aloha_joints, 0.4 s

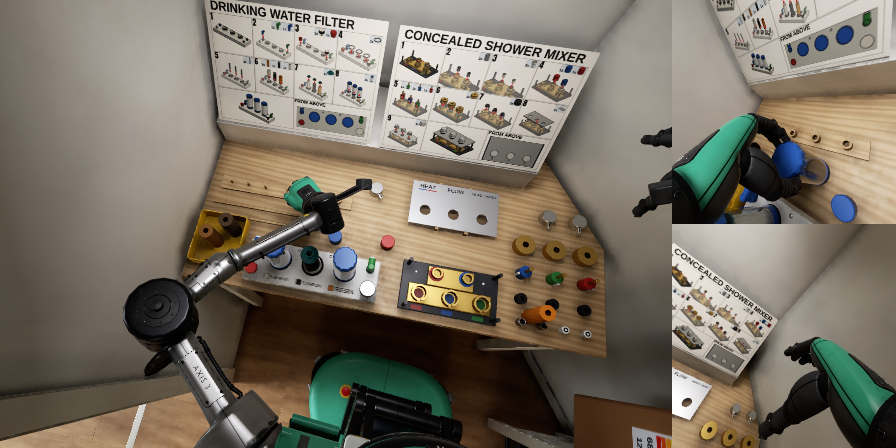R joints -31 138 48 94 94 -53 49, 585 -208 465, 21 0 -98, 98 0 21, 96, tips 15 -12 123, 21 106 124, 4 106 125, -13 107 122, -28 104 102. L joints 93 61 -107 102 48 -77 100, 525 346 137, 1 0 -100, -66 -75 0, 51, tips 15 -13 125, 24 -79 126, 7 -79 126, -10 -40 66, -21 -39 60. Torso joints 330. Base. Camera 204 191 1023, 30 9 -95, 25 -97 -1
[1.628, 1.071, -1.871, 1.786, 0.843, -1.342, 1.753, 0.53, 0.015, -0.013, 0.125, 0.024, -0.079, 0.126, 0.007, -0.079, 0.126, -0.010, -0.040, 0.066, -0.021, -0.039, 0.060, -0.536, 2.403, 0.843, 1.648, 1.635, -0.932, 0.849, 1.00, 0.015, -0.012, 0.123, 0.021, 0.106, 0.124, 0.004, 0.106, 0.125, -0.013, 0.107, 0.122, -0.028, 0.104, 0.102, 0.330, 0.000, 0.000, 0.000]

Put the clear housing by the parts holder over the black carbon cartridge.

[1.628, 1.071, -1.871, 1.787, 0.843, -1.342, 1.753, 0.34, 0.019, -0.054, 0.113, 0.022, -0.061, 0.122, 0.006, -0.060, 0.120, -0.010, -0.040, 0.064, -0.021, -0.039, 0.057, -0.536, 2.403, 0.843, 1.648, 1.635, -0.932, 0.849, 1.00, 0.015, -0.012, 0.123, 0.021, 0.106, 0.124, 0.004, 0.106, 0.125, -0.013, 0.107, 0.122, -0.028, 0.104, 0.102, 0.330, 0.000, 0.000, 0.000]
